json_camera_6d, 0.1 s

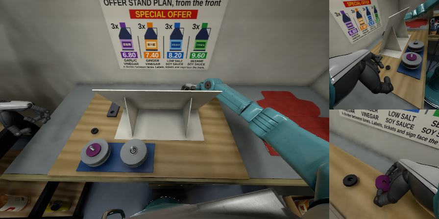R 110 -73 750, -47 64 62, -16 -74 65, 29, tips 17 16 107, 16 77 108, 7 44 70. L -447 66 424, 35 81 47, -65 57 -50, 18, tips 17 -23 107, 17 -70 108, 6 -43 74. Base. Camera 526, 0 -66 -75
{"right": {"position": [0.110, -0.073, 0.750], "rotation": [-0.871, -0.205, -0.447, -0.158, -0.745, 0.649], "gripper": 0.029, "thumb": [0.017, 0.016, 0.107], "index": [0.016, 0.077, 0.108], "middle": [0.007, 0.044, 0.070]}, "left": {"position": [-0.447, 0.066, 0.424], "rotation": [0.672, 0.128, -0.730, -0.651, 0.571, -0.500], "gripper": 0.018, "thumb": [0.017, -0.023, 0.107], "index": [0.017, -0.070, 0.108], "middle": [0.006, -0.043, 0.074]}, "base": [0.000, 0.000, 0.000]}

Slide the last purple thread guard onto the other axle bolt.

{"right": {"position": [0.110, -0.071, 0.752], "rotation": [-0.872, -0.204, -0.445, -0.158, -0.743, 0.650], "gripper": 0.014, "thumb": [0.017, 0.027, 0.105], "index": [0.018, 0.067, 0.105], "middle": [0.007, 0.044, 0.068]}, "left": {"position": [-0.446, 0.065, 0.425], "rotation": [0.672, 0.127, -0.730, -0.651, 0.571, -0.500], "gripper": 0.018, "thumb": [0.016, -0.022, 0.107], "index": [0.017, -0.071, 0.108], "middle": [0.006, -0.043, 0.074]}, "base": [0.000, 0.000, 0.000]}
